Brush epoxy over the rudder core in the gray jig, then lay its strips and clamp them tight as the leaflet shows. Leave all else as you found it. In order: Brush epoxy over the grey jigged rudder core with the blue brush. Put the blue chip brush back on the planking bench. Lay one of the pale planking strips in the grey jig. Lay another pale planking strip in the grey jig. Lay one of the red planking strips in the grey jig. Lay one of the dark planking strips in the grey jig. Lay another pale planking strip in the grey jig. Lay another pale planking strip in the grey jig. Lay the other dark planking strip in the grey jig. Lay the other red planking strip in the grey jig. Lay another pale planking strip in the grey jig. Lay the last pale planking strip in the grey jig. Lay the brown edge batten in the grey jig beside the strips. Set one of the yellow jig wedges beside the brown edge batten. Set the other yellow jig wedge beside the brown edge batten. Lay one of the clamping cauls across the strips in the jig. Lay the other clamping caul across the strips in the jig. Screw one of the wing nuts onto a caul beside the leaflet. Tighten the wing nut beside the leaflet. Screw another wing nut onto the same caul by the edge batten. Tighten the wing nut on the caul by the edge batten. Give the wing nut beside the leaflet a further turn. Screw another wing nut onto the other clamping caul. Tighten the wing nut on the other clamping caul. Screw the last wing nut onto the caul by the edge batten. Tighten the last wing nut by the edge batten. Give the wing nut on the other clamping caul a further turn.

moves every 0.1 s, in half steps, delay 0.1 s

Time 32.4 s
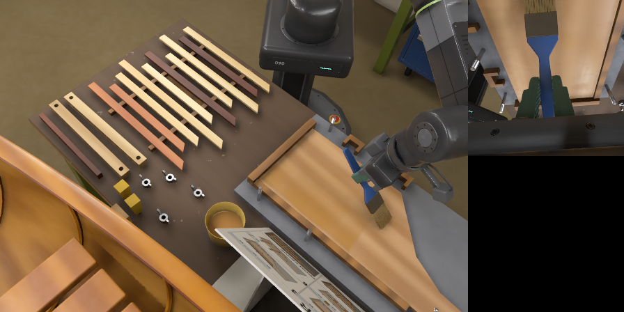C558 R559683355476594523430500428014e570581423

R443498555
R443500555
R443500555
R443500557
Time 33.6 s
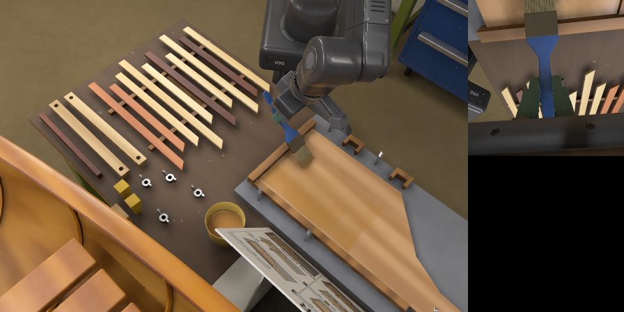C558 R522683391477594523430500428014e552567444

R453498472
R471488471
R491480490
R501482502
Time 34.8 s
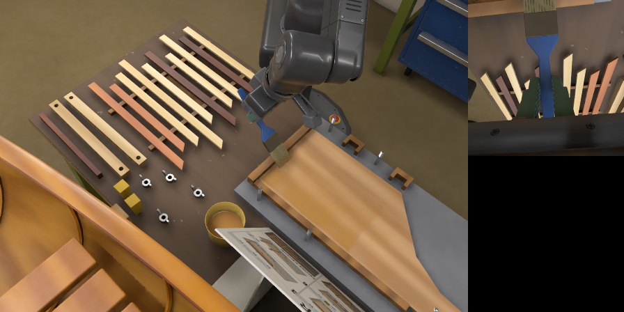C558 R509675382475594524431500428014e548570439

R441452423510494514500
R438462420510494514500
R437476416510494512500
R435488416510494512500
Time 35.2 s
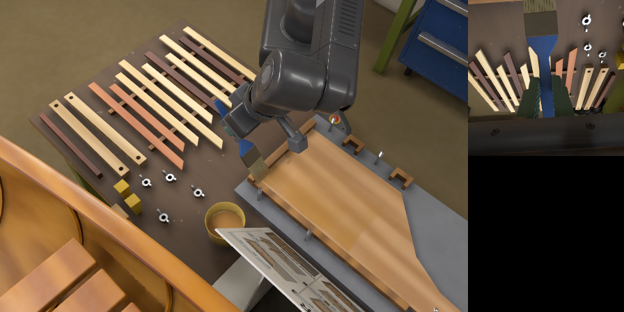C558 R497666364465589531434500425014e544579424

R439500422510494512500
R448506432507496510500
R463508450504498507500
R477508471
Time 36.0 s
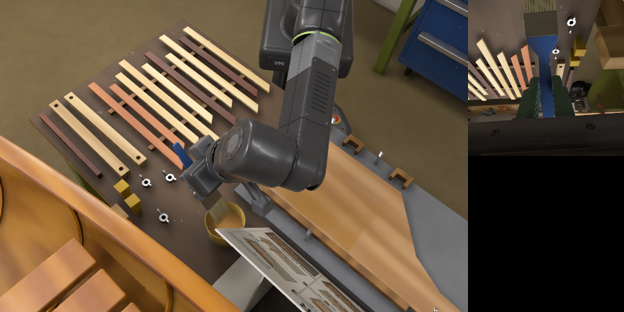C558 R482667345457583535436500423014e538595408

R509518495500498500500
R516538491
R516548489500498500500
R512546492
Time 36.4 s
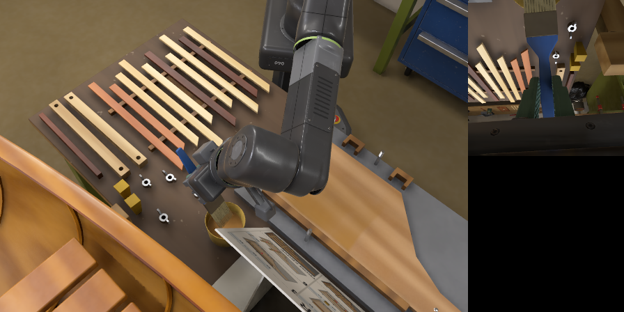C558 R484673344457583535437500422014e539598405

R509546495
R506544498
R502528501
hold
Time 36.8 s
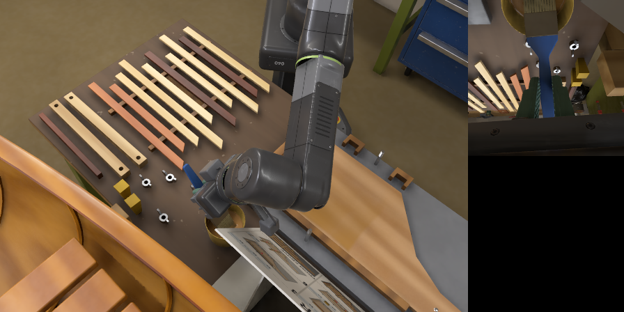C558 R486683342457583535438500422014e539601403

hold
R501494502
R501478502
R499458504
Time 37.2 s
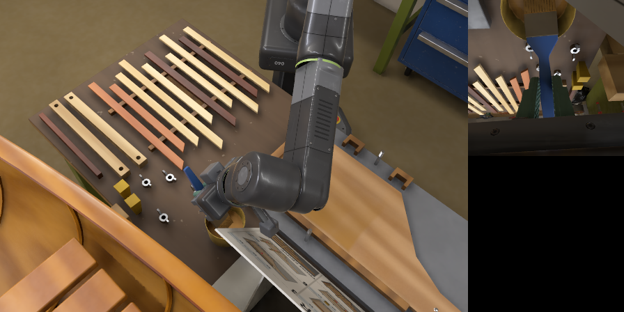C558 R486683342457583535438500422014e539601403

R496450507
R494450508
R492450508
R490456509
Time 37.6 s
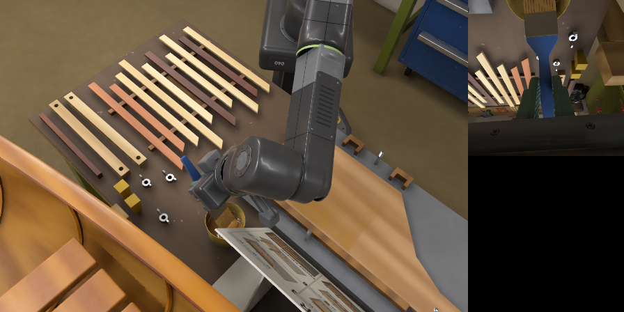C558 R485672343457583534438500422014e539597407

R494472508
hold
R501498502
hold
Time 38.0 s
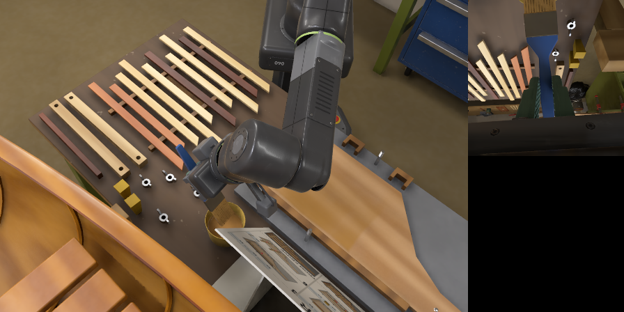C558 R483668344457583535438500422014e539596408

hold
R517492524
R534484549498502499500
R553482570
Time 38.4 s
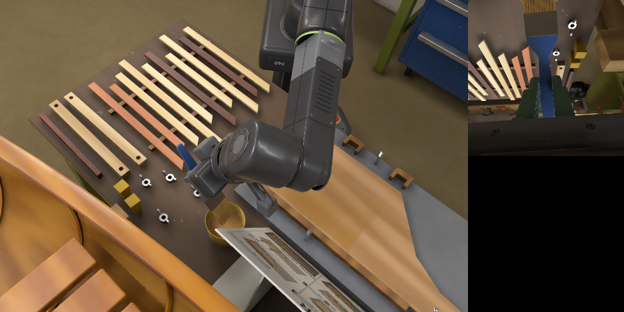C558 R486667347457583535437500422014e541590412

R564492582497504497500
R568500587496506495500
R567508589496508495500
R567520589496508495500
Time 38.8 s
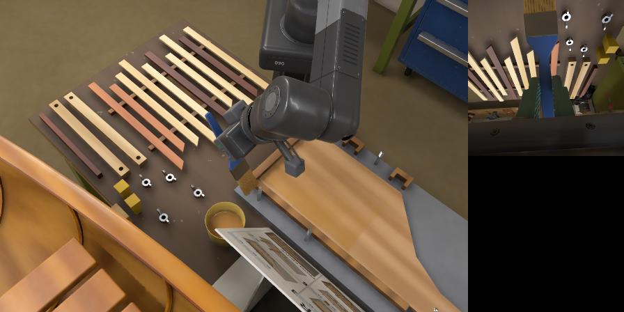C558 R499666365460585533435499424014e548576427

R565530584496506495500
R558536575496506495500
R549540563498504494500
R534532547
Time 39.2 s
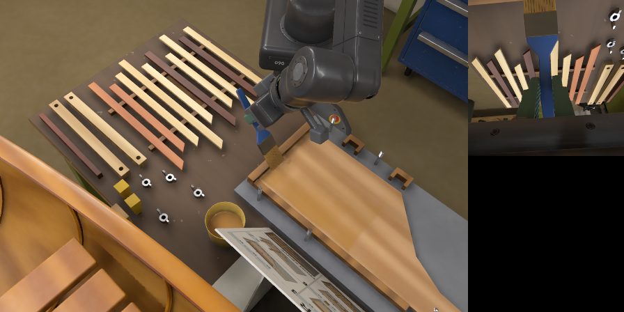C558 R512673382464588533432499427014e552570437

R521522530
R510518514
R504516505
R501512502
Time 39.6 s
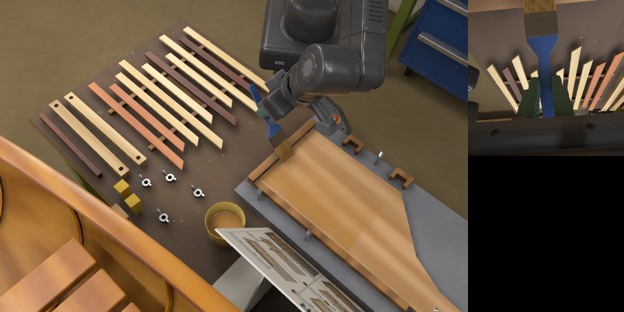C558 R516679387465588533431500427014e553570438

R504508499
R525504478
R549504453
R562504441
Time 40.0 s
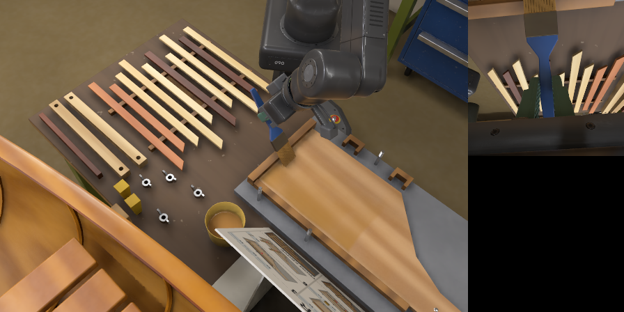C558 R520680384466588533431500427014e555572434

R564504440
R564502440
R564502440
R564502440
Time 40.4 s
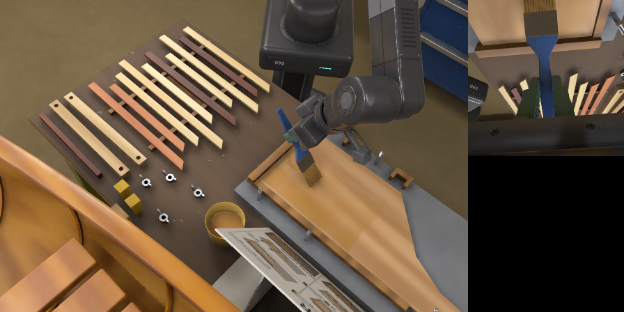C558 R534680371465588533431500427014e562577426

R562502441
R562502441
R565502442
R565504442
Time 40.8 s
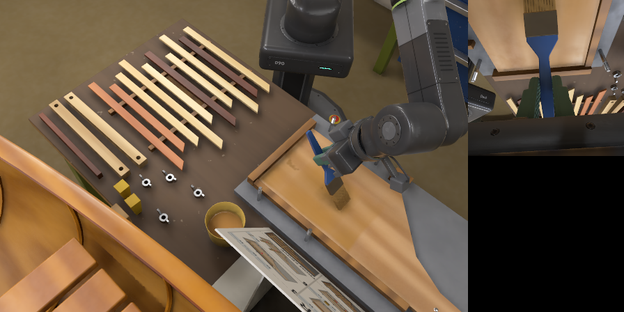C558 R547680358466588533431500427014e569585418

R561504450
R552504485
R539504527
R501502549500500500500
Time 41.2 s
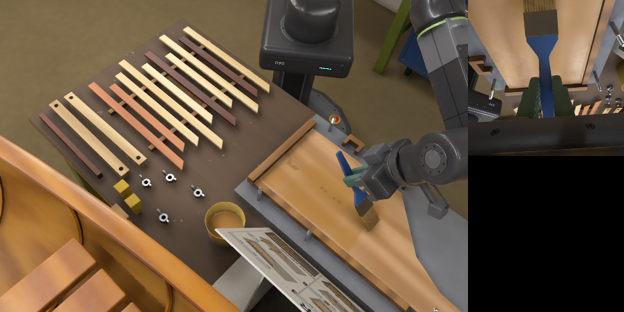C558 R559681351465588532431500427015e574588416

R464500556
R445500555
R442500554
R444500553
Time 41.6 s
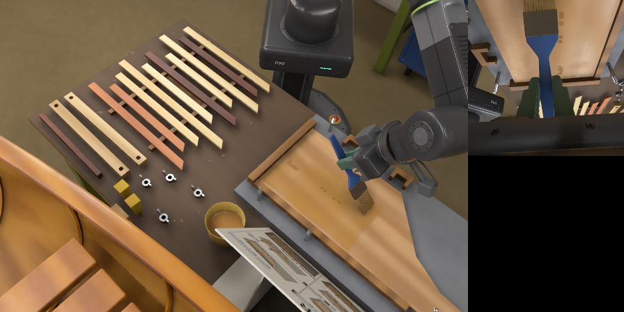C558 R552681362466588532431500427014e569581423

R445500555
R445500555
R445500555
R444500553
